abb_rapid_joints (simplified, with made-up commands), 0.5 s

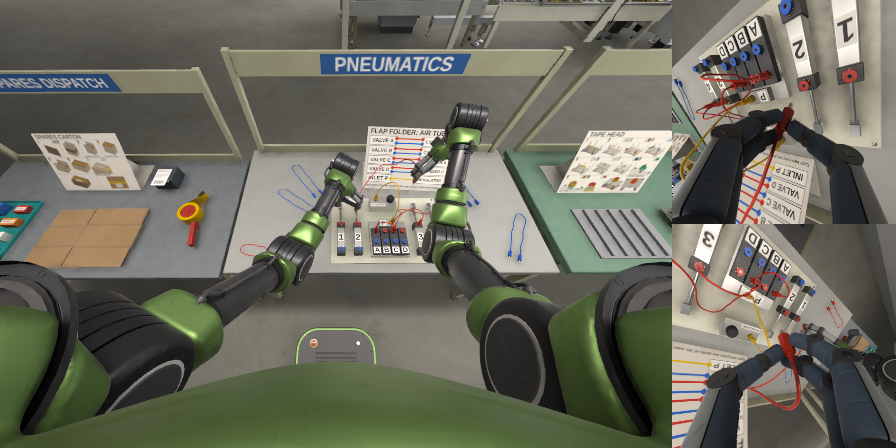R joints 13 38 83 0 -107 -135, 647 -286 334, -16 50 -85, -55 67 50, 0, tips 0 -8 143, 12 14 147, -12 3 144. L joints -25 34 63 -13 -90 -85, 632 -81 177, -5 -48 -87, 37 80 -46, 3, tips 0 11 144, 12 -10 147, -12 -8 146. Torso joints 798. Base. Head 0 60. Camera 103 -3 937, 50 0 -87, 0 -100 0
T_ROB_R: MoveAbsJ [12.9,37.8,83.2,0.4,-107.1,-135.5], v10, fine, tool0;
T_ROB_R: g_MoveTo 0.0;
T_ROB_R: Set_thumb [0.0,-7.9,142.6];
T_ROB_R: Set_index [11.5,13.8,146.8];
T_ROB_R: Set_middle [-11.5,2.7,144.4];
T_ROB_L: MoveAbsJ [-25.1,34.5,62.7,-12.6,-89.9,-85.3], v10, fine, tool0;
T_ROB_L: g_MoveTo 2.8;
T_ROB_L: Set_thumb [0.0,11.1,143.9];
T_ROB_L: Set_index [11.5,-9.8,147.0];
T_ROB_L: Set_middle [-11.5,-7.7,145.7];
Set_torso [797.9];
Set_base [0.0,0.0,0.0];
Set_head [0.1,59.9];

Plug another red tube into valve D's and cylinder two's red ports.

T_ROB_R: MoveAbsJ [16.7,26.2,77.8,2.1,-91.0,-138.8], v300, fine, tool0;
T_ROB_R: Set_thumb [0.0,3.6,137.1];
T_ROB_R: Set_index [11.5,-0.7,140.7];
T_ROB_R: Set_middle [-11.5,-4.6,140.9];
T_ROB_L: MoveAbsJ [-29.5,20.5,76.1,-20.6,-73.6,-75.2], v150, fine, tool0;
T_ROB_L: g_MoveTo 0.0;
T_ROB_L: Set_thumb [0.0,-2.7,137.4];
T_ROB_L: Set_index [11.5,4.6,140.2];
T_ROB_L: Set_middle [-11.5,2.9,141.0];
Set_base [-0.1,0.1,0.0];
